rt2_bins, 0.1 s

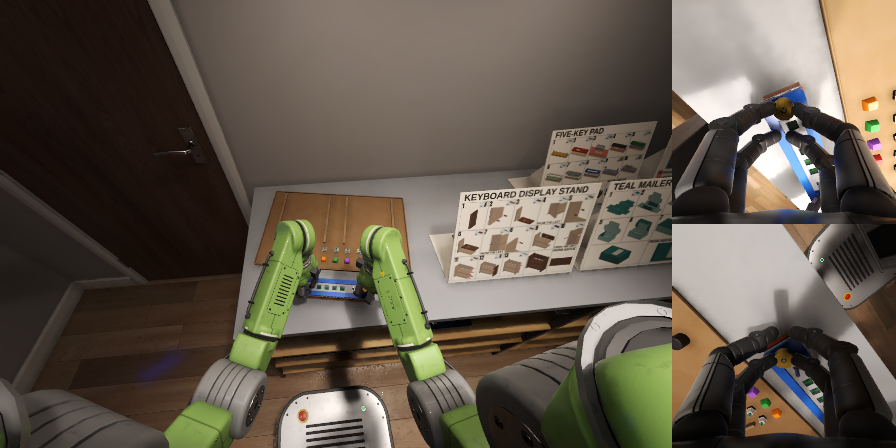R 406 -137 54, 1 0 -100, -74 67 -1, 10, tips 18 -13 146, 18 13 146, -18 15 147, -18 -16 147. L 441 52 53, 0 0 -100, 83 -56 0, 14, tips 19 14 147, 18 -15 147, -18 -10 146, -18 10 146. Base. Head -6 52. Camera 106 -8 775, 61 -6 -79, -10 -100 0

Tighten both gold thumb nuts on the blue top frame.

0 128 128 128 128 128 128 234 128 128 128 128 128 128 128 128 128 128 128 128 128 128 128 128 128 128 255 128 127 128 128 128 128 128 128 128 128 128 128 128 128 128 128 128
